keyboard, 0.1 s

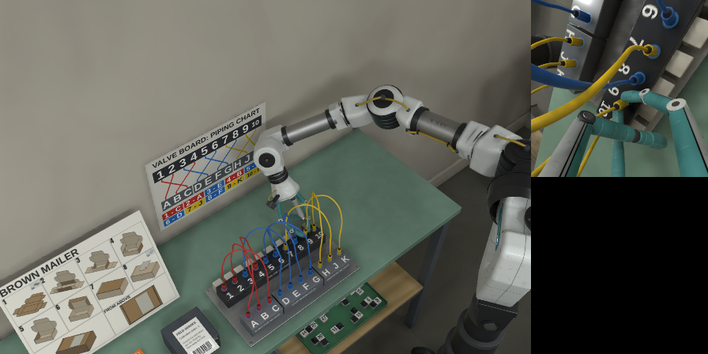R 95 1492 1128, 38 88 -28, -46 45 76, 37, tips 0 53 155, 11 3 202, -10 3 201. Base. Camera 1565, -1 74 67, 100 2 0

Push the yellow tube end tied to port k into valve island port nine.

> a2 s1 x15
